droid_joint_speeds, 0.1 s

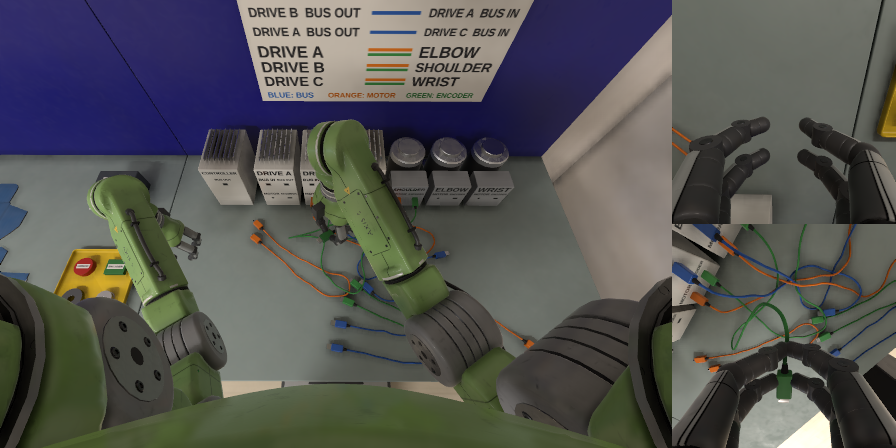R joints -31 -31 96 49 119 151 -70, 397 3 1061, -2 2 -100, -77 -64 0, 0, tips 18 -1 147, 18 8 146, -18 13 146, -18 -13 146. L joints 33 -28 71 61 47 -129 -76, 393 397 944, 2 0 -100, 0 100 0, 28, tips 19 22 147, 18 -22 147, -18 -22 147, -18 23 147. Torso joints 818. Base. Head 0 62. Camera 97 2 1646, 47 0 -88, 0 -100 0

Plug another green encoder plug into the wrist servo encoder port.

[0.41, -0.10, 0.00, 0.20, -0.26, 0.28, 0.38, 1.00, 0.000, 0.000, 0.000, 0.000, 0.000, 0.000, 0.000, 0.000, 0.000, 0.000, 0.000, 0.000, 0.00, 0.00, 0.00, 0.00, 0.00, 0.00, 0.00, 0.77, 0.000, 0.000, 0.000, 0.000, 0.000, 0.000, 0.000, 0.000, 0.000, 0.000, 0.000, 0.000, 0.000, 0.000, 0.000, 0.00, 0.00, 0.00]
